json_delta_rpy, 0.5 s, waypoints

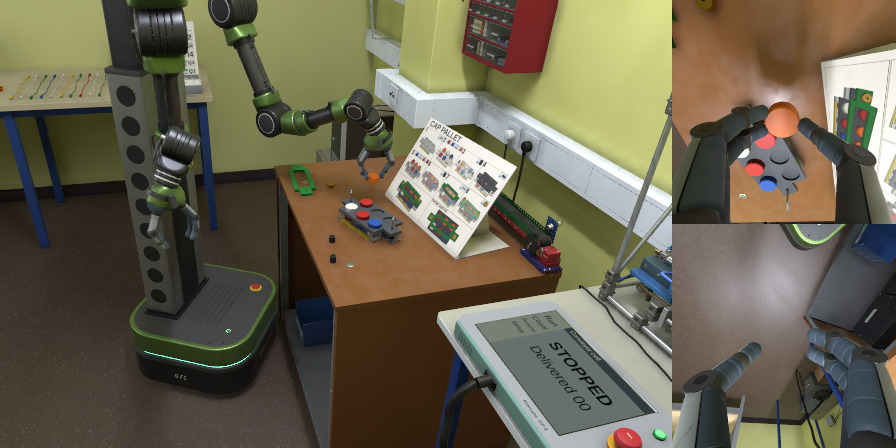R 207 -467 116, 16 0 -99, 55 83 9, 50, tips 0 -34 146, 12 33 146, -12 33 146. L 603 79 115, -3 0 -100, 95 32 -3, 31, tips 0 24 145, 12 -25 146, -12 -25 146. Base. Camera 835 -1461 826, -19 84 -50, 97 24 4

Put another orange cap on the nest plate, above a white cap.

{"right": {"position": {"x": 0.0, "y": -0.3, "z": -0.2}, "thumb": {"thumb_x": 0.0, "thumb_y": 0.1, "thumb_z": 0.2}, "index": {"index_x": 0.0, "index_y": 0.3, "index_z": 0.0}, "middle": {"middle_x": 0.0, "middle_y": 0.3, "middle_z": 0.0}}, "left": {"position": {"x": 35.4, "y": -113.9, "z": -20.9}, "rotation": {"roll": -0.2, "pitch": -0.3, "yaw": -12.4}, "grip": 0.13, "thumb": {"thumb_x": 0.0, "thumb_y": -12.1, "thumb_z": -4.0}, "index": {"index_x": 0.0, "index_y": 11.0, "index_z": -3.0}, "middle": {"middle_x": 0.0, "middle_y": 10.1, "middle_z": -3.0}}, "base": {"forward": 0.1, "left": -0.2, "turn_left": 0.0}}
